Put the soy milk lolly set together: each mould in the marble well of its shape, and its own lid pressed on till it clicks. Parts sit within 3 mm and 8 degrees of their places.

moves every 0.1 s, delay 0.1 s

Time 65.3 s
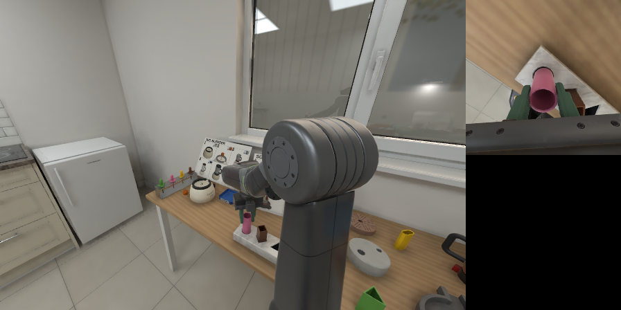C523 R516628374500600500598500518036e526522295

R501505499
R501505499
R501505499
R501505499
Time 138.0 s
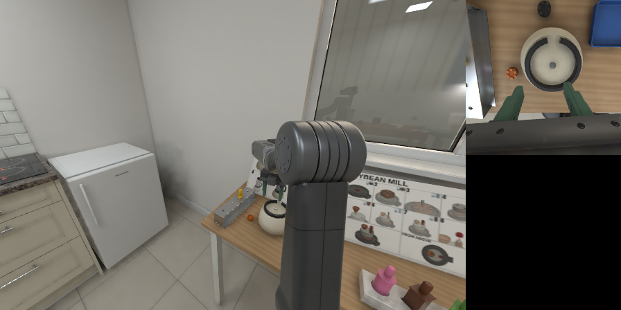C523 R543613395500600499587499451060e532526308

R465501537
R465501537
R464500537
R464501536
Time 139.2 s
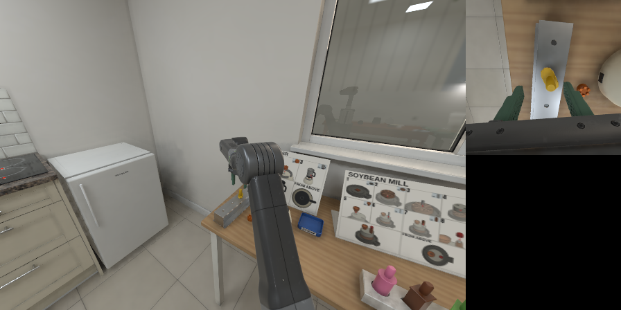C523 R510621429500600500587500451060e517544338

hold
hold
R501499498
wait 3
R503501495
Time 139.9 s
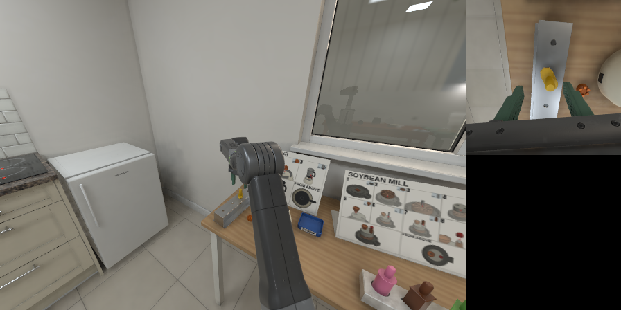C523 R510621429500600500587500451060e517544338

R505505491500500500478
R504513492
R502520496
R500520498
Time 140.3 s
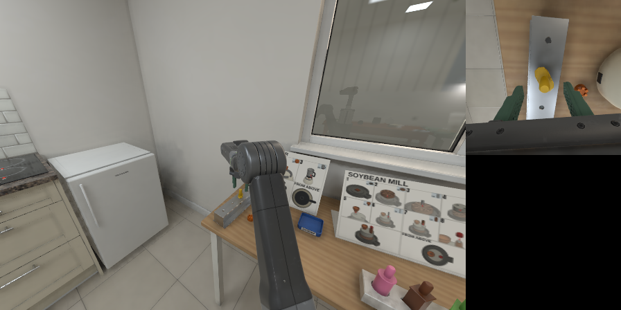C523 R511625426500600500587500451049e518543337

R500515498
R500510498
R501506498
hold
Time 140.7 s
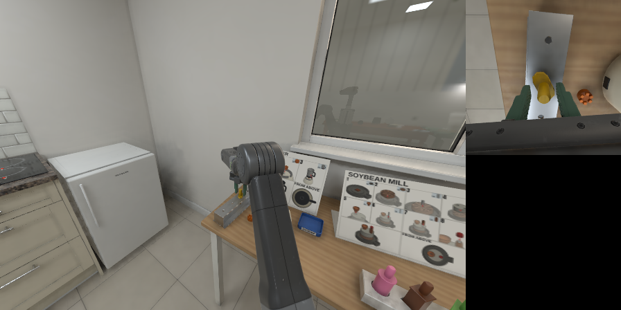C523 R511632426500600500587500451038e518544338

hold
R500499499500500500462
hold
hold
hold
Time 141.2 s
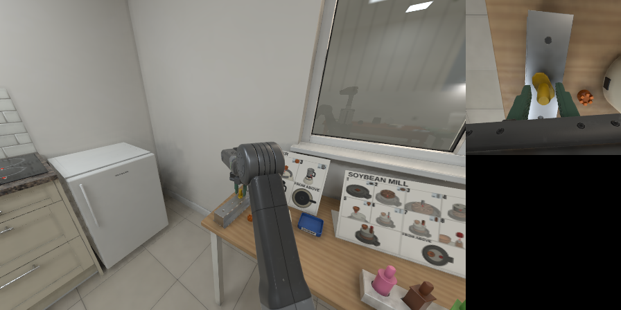C523 R512632426500600500587500451025e518544338

hold
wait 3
R500493499
R500484499
R500471498
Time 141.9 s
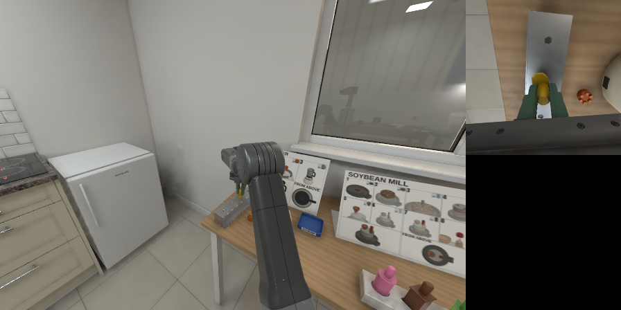C523 R512630426500600500587500451017e518544338

R500459498
R499451498
R501449497
R509451491500502500500
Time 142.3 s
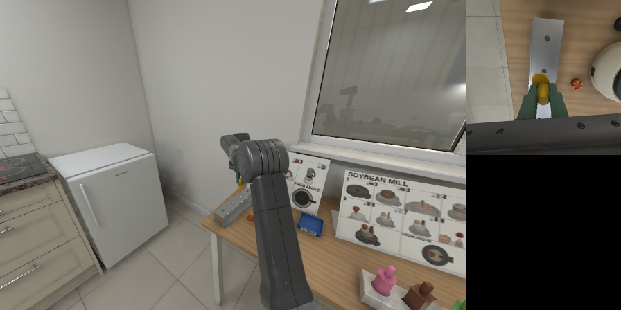C523 R511612425500600500587500451017e518541334

R518458484500503500500
R528474474500503500500
R536488466500503500500
R540495462500503500500
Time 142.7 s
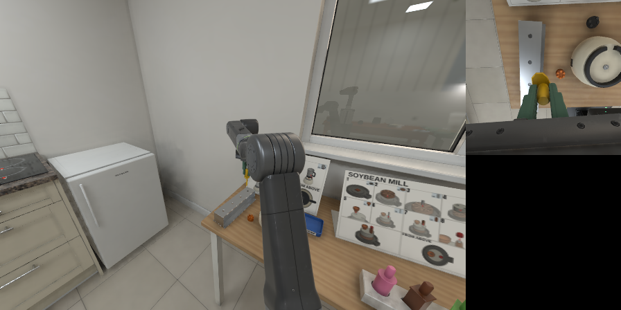C523 R521597417500600500585500448017e523535326

R541498461500504500500
R540500462499504499500
R540500463499503499500
R539500464500503500500
